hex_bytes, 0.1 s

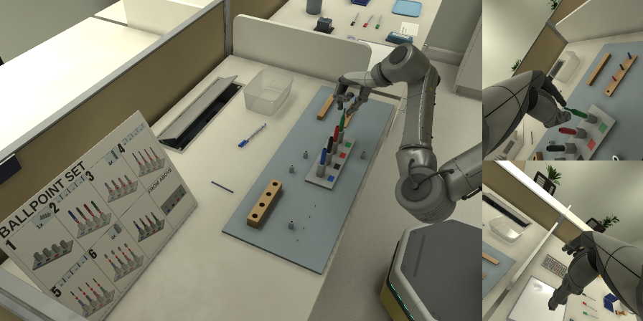R 478 448 1380, 0 100 0, -89 0 46, 104, tips 9 -10 133, 25 112 135, 7 113 135, -11 113 131. L 308 716 977, -21 97 -8, 67 8 -73, 4, tips 16 -36 134, 17 -66 136, 7 -47 79, -11 -43 70. Base. Camera 865, 0 69 73, 100 -1 0

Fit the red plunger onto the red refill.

8008008008008008000008008008008008008008008008008008008007E87F6790800800800F41800800800800800800800800800800800800800800800
